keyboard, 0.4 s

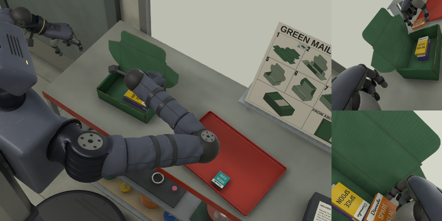R -50 1248 926, -1 100 -1, 50 1 87, 33, tips 15 14 124, 15 78 126, 7 45 63, -10 43 56, -22 42 51. L -352 1200 1084, 16 99 3, -97 17 -15, 41, tips 15 -9 125, 15 -85 125, 6 -44 74, -10 -40 66, -21 -39 59. Base. Camera 1370, 0 83 56, 100 -1 0

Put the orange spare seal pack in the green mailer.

R> a77 f4 w55 e1 x15
